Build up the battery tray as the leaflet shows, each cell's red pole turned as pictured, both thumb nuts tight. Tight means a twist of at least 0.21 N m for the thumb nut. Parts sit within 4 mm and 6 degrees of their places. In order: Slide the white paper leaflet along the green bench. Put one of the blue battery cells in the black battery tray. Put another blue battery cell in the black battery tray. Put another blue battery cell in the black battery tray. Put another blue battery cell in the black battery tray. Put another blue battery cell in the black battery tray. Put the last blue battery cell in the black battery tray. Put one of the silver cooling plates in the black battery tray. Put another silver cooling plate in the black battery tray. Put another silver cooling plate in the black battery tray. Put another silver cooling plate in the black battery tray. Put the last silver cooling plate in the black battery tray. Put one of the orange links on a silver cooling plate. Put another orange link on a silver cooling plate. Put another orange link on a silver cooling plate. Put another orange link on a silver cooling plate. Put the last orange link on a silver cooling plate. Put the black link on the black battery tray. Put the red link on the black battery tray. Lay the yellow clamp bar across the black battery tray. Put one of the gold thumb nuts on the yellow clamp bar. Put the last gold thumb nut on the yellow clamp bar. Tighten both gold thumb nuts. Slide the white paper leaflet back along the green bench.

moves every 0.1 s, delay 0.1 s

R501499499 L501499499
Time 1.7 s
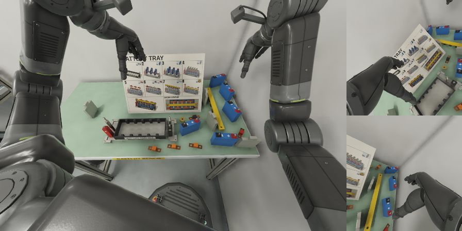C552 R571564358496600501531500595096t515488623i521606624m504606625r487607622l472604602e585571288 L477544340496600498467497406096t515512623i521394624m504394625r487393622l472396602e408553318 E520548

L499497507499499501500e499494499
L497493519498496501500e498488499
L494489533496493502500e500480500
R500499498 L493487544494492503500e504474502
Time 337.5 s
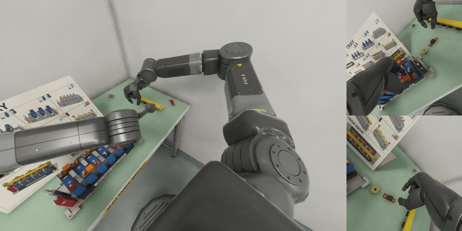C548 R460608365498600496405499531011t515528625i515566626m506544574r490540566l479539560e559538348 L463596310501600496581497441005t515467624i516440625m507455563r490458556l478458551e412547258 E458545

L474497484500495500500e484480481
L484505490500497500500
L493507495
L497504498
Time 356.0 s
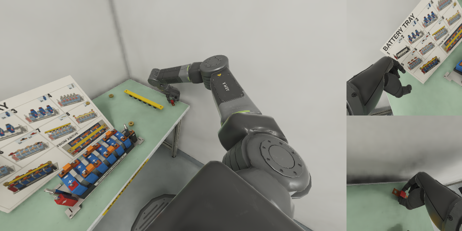C548 R510631403498600504593500536007t515530625i515560626m506543574r490540566l479539560e548549350 L381573256500600495564496423025t515481624i515426625m506457574r490460566l479461559e391542157 E458545

Rt501509497i502490496m500500498r500501498l500500498
Rt502516495i503484494m500500497r500500497l500500497
Rt502518494i503484494m500500497
Ri502484494m500500497r500500497l501500497
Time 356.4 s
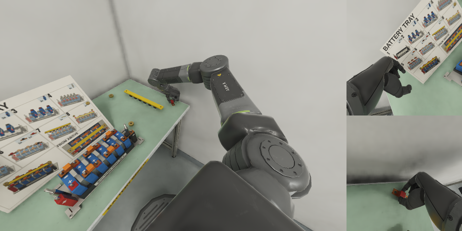C548 R510631403498600504593500536005t515531624i517558625m506543572r490540564l479539558e548549350 L381573256500600495564496423025t515481624i515426625m506457574r490460566l479461559e391542157 E458545

R500497500m500500497r500500497
R500493499i502483494m500500497l501501498
R498484494500498500500m500500497r500500497l500500498
R495476486500494500500e510484499
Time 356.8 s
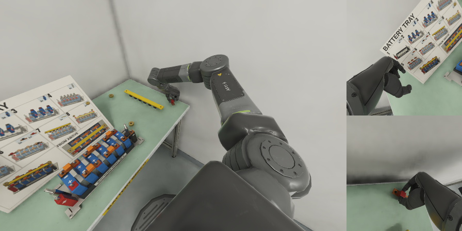C548 R510629402498600504593500536005t515531624i516559626m507544568r490540561l479540555e548549350 L381573256500600495564496423025t515481624i515426625m506457574r490460566l479461559e391542157 E458545

R488473474500488500500m500500497r500501497l500500498e513480498
R482474463500483500500e512481498
R478477459500481500500m500500497r500501498l500501498e508485498
R477480459500481500500e505487498
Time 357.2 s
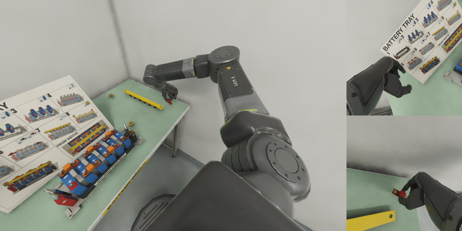C548 R503619390497600504584500554005t515531624i516559626m507544565r490541558l479540553e552541350 L381573256500600495564496423025t515481624i515426625m506457574r490460566l479461559e391542157 E458545

R477481459500481500500e501487498
R478481458499480500500i503483493m500501498r499501499l500501499e498489499
R478480458499480500500e496489498
R479480458499480500500e494488498
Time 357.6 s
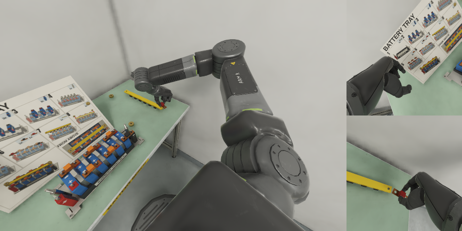C548 R493611373496600503566500575005t515531624i516559626m507544563r490541557l478541551e553537349 L381573256500600495564496423025t515481624i515426625m506457574r490460566l479461559e391542157 E458545

R479478458500480500500r500502499l500501500e490485497
R479477458500480500500
R480479458499481500500
R479479458499481500500
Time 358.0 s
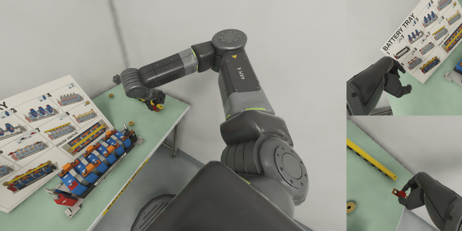C548 R483602354496600503541500591005t515531624i516559625m507545562r490543556l478542551e550530348 L381573256500600495564496423025t515481624i515426625m506457574r490460566l479461559e391542157 E458545

R479481458500480500500e481484495
R479482459500480500500
R478483459499481500500
R476485459499480500500
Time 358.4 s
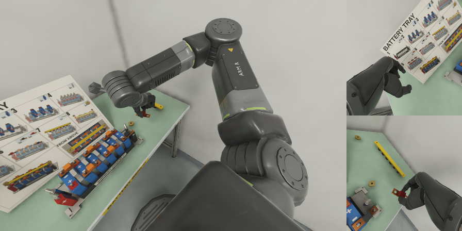C548 R474594336496600501514499599005t515531624i516559625m507545562r490543556l478542551e542524346 L381573256500600495564496423025t515481624i515426625m506457574r490460566l479461559e391542157 E458545

R476488459499480500500
R476491460499481500500e472489490
R476494460500480501500e472489489
R476496460500480501500
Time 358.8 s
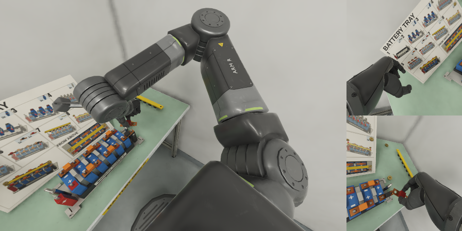C548 R463590318496600499485500599005t515531624i516559625m507545562r490543556l478542551e530520343 L381573256500600495564496423025t515481624i515426625m506457574r490460566l479461559e391542157 E458545

R474499460500480500500
R472501461499481500500
R471504461499481501500
R471506462499480501500e468502483
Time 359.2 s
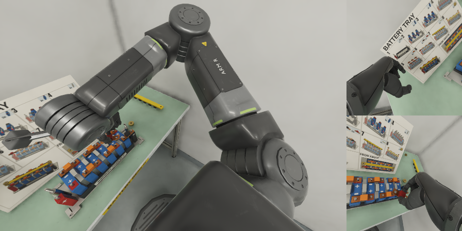C548 R452590300496600498458500591005t515531624i516559625m507545562r490543556l478542551e516518337 L381573256500600495564496423025t515481624i515426625m506457574r490460566l479461559e392542158 E458545

R471508461500480501500e468502482
R470509459500480500500e466506480
R469511459500480500500e467509480
R469511462499481501500e472510482
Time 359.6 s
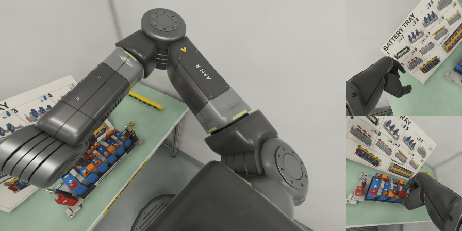C548 R440594283497600497433500575005t515531624i516558625m507545562r490543556l478542551e502520330 L382573256500600495564496423025t515481624i515426625m506457574r490460566l479461559e392542158 E458545

R472512464499481501500e474511481
R476514468500483501500e476521486
R483516477500488501500e480528492
R490517487499493501500e487533498
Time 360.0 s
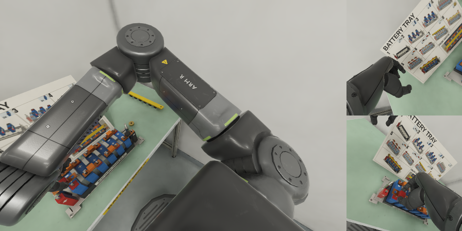C548 R429600268498600497417500555005t515531624i516558625m507545562r490543556l478542551e491526323 L382573256500600496564496423025t515481624i515426625m506457574r490460566l479461559e392542158 E458545

R497512495e494525502
R500506499e497517502
Re499507501
hold
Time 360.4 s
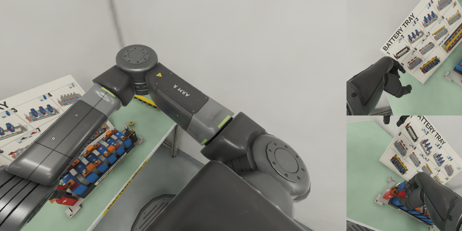C548 R427604265498600496414500552005t515531624i516558625m507545562r490543556l478542551e488535323 L382573256500600495564496423025t515481624i515426625m506457574r490460566l479461559e392542158 E458545

hold
hold
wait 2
R502499501
hold
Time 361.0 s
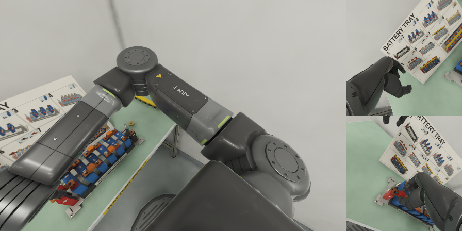C548 R427605266498600496415500552005t515531624i516558625m507545562r490543556l478542551e488536323 L382573256500600495564496423025t515481624i515426625m506457574r490460566l479461559e392542158 E458545

hold
hold
R501501501499499502500
R501502501499498503500
R502502501499498503500
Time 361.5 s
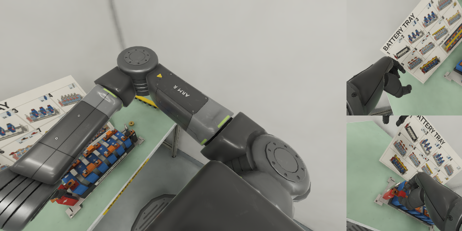C548 R427605266497600495414499552005t515531624i516558625m507545562r490543556l478542551e488537324 L382573256500600496564496423025t515481624i515426625m506457574r490460566l479461559e392542158 E458545

R502502500
R501502500
hold
R501501500
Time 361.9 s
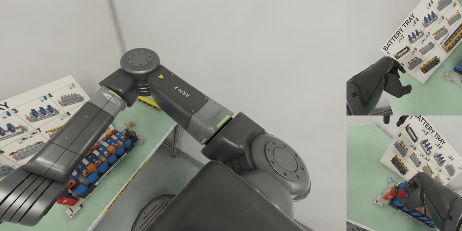C548 R427606266494600494413498550005t515531624i516558625m507545562r490543556l478542551e489538325 L382573256500600496564496423025t515481624i515426625m506457574r490460566l479461559e392542158 E458545

R501502500
R501503500
R501503500
Re499505500
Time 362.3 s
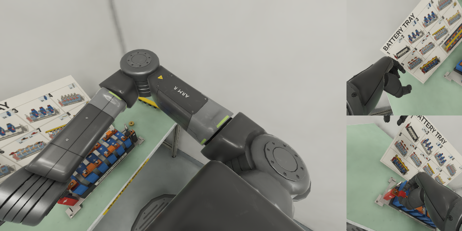C548 R427607266494600494413498550005t515531624i516558625m507545562r490543556l478542551e489539325 L382573256500600496564496423025t515481624i515426625m506457574r490460566l479461559e392542158 E458545

R501500500e499509501
R501499500
hold
hold
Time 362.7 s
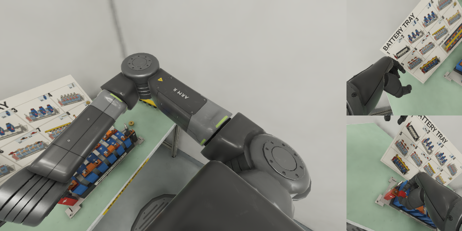C548 R427608266494600494413498550005t516531624i516559625m507545562r490543556l478542551e489541325 L382573256500600495564496423025t515481624i515426625m506457574r490460566l479461559e392542158 E458545

hold
R502501500
R502502500
R501503500
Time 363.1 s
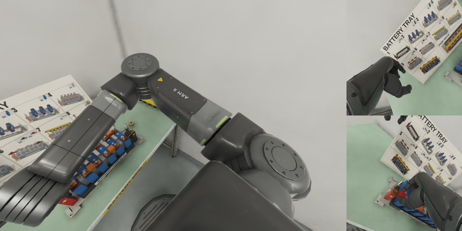C548 R427608266494600494413498550005t516531624i516559625m507545562r490543556l478542551e489541325 L382573256500600496564496423025t515481624i515426625m506457574r490460566l479461559e392542158 E458545

R501502500
R501501500
R501500500t501513497i502487496
Rt501504499i501496499
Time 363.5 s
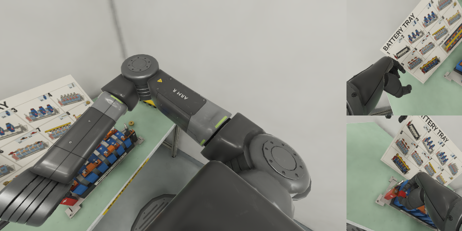C548 R427609266494600494413498550005t516531624i516559625m507545562r490543556l478542551e489542325 L382573256500600496564496423025t515481624i515426625m506457574r490460566l479461559e392542158 E458545

R501498500t500499500i500501500
Rt500499500i500501500
R501497501t500498500i500501500
R501496501t500498500i500502500
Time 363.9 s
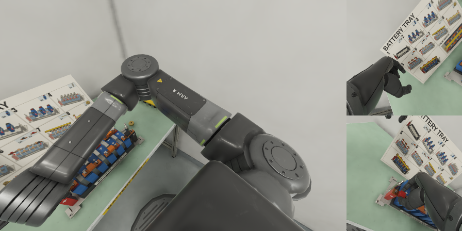C548 R427609266494600494413498550008t516529624i516561626m507545562r490543556l478542551e489542325 L382573256500600496564496423025t515481624i515426625m506457574r490460566l479461559e392542158 E458545

R502493501t500497499i499502499
R503486505500502500500t500498500
R505480512500504500500t500499500i499504500m500499505r500498504l501498503
R508483528500510500500t500494500i500509500m500499504r500499503l500499503
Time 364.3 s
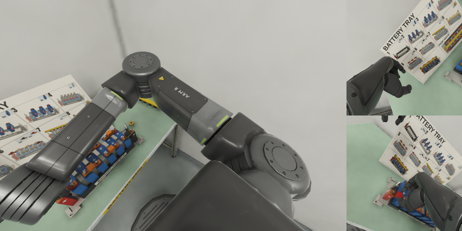C548 R427605267494600495414498552012t515527624i515563625m507545562r490543556l478542551e489540326 L382573256500600496564496423025t515481624i515426625m506457574r490460566l479461559e392542158 E458545

R512490544500515500500t500490500i500513500m500499508r500498507l500499504
R514497553500518499500t500492500m500500504r500499504l500499502e526495521
R516500555500518499500m499500506r500500504l501498504
R515500556500518499500m499500504r500500502
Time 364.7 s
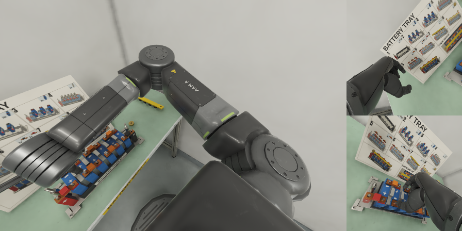C548 R431602286494600496427498569026t515518624i515575625m507544570r490541562l478540555e498538333 L382573256500600496564496423025t515481624i515426625m506457574r490460566l479461559e392542158 E458545

R514501555500518500500r500500502l501500504
R513499555501518500500m500500502r500500502l500500502
R513499554501518499500r500500502e523499512
R514500555500519499500r500499501e525498512
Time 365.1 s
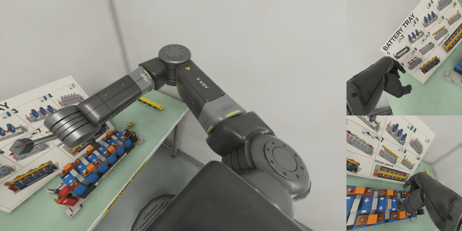C548 R436603310493600497447499585027t515517624i515576625m506543574r490541565l479539559e510539341 L381573256500600495564496423025t515481624i515426625m506457574r490460566l479461559e392542158 E458545

R515501554500518500500r500499501e523502510
R515501554501518500500e522502509
R515501551500518499500e518503507
R515500552500518499500e517503506
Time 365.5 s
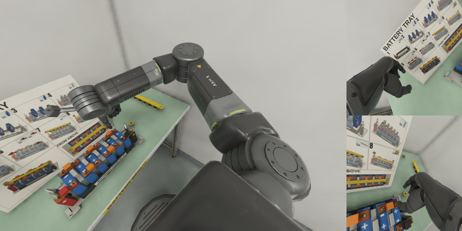C548 R441603333494600499472499596027t515517624i515576625m506543574r490540566l478539559e520539345 L381573256500600496564496423025t515481624i515426625m506457574r490460566l479461559e392542157 E458545

R515500552500518500500e516501505
R516502554501518500500
R516502554501518500500
R515501554500518500500
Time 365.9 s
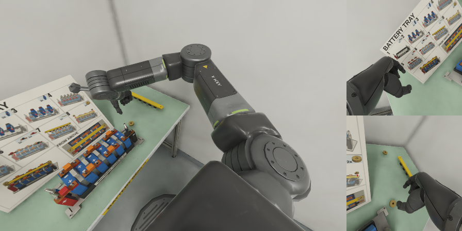C548 R447604356494600500498500600027t515517624i515576625m506543574r490540566l478539559e527540347 L381573256500600495564496423025t515481624i515426625m506457574r490460566l479461559e392542157 E458545

R514500555500519500500
R514500555500518500500e498503500
R514501554500518500500e493503499
R515502551501517500500e490504498 Le501497499
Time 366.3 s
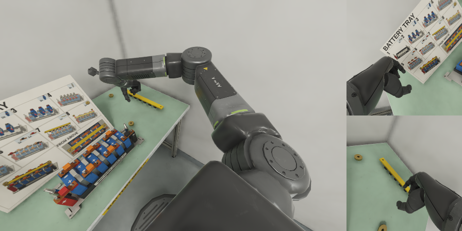C548 R453605379495600501524501597027t515517624i515576625m506543574r490540566l478539559e528542348 L381573256500600495564496423025t515481624i515426625m506457574r490460566l479461559e392542157 E458545

R514505545501516500500e488506497
R513510539501514500500
R511515533500511500500
R506518520500507500500
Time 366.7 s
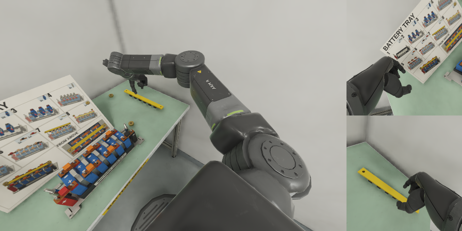C548 R458608399496600502545501589027t515518624i515576625m506543574r490540566l478539559e524545347 L381573256500600495564496423025t515481624i515426625m506457574r490460566l479461559e392542157 E458545

R503519509
R501514502
R501506501
R501501500
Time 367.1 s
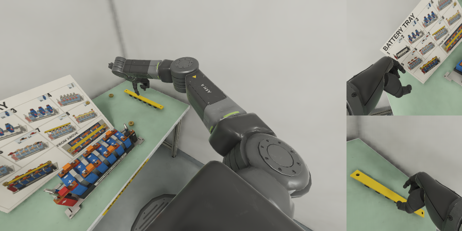C548 R459615403496600502549501587027t515518624i515576625m506543574r490540566l478539559e520550346 L382573256500600495564496423025t515481624i515426625m506457574r490460566l479461559e392542157 E458545

hold
hold
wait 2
Rt500497501i500504501m500500504
Rt500488502i503514502m499505522
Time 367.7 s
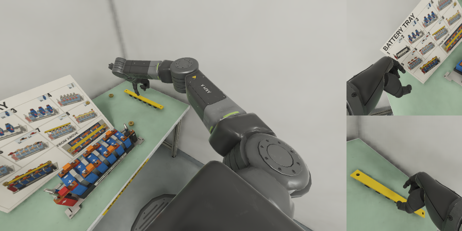C548 R459615403496600502549500587027t515517624i515576625m506543574r490540566l478539559e520550346 L382573256500600495564496423025t515481624i515426625m506457574r490460566l479461559e392542157 E458545

Rt500478501i505522501m499528544
Rt500475498i505520499m499552544
Rt500482497i503515497m501552527
Ri504508498m501538508
